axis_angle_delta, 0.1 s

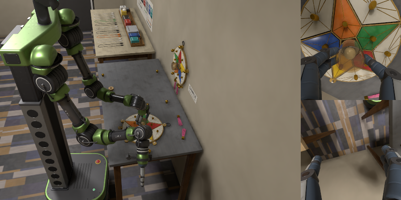R 520 -451 972, 0 0 -100, 0 100 0, 126, tips 0 -75 146, 12 74 147, -12 74 147. L 537 21 872, 0 0 -100, 65 76 0, 48, tips 0 33 145, 12 -33 146, -12 -32 146. Base. Camera 487 -1216 2110, 6 76 -64, 100 -4 4

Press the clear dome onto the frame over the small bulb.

right position: 0.0 0.0 0.0; thumb: 0.0 0.0 0.0; index: 0.0 0.0 0.0; middle: 0.0 0.0 0.0
left position: 0.0 -0.1 -0.7; rotation: -0.75 -0.65 -0.15 0.1; gripper: 3.3; thumb: 0.0 -1.8 -0.4; index: 0.0 1.6 -0.4; middle: 0.0 1.5 -0.3
base: 0.0 0.0 0.0
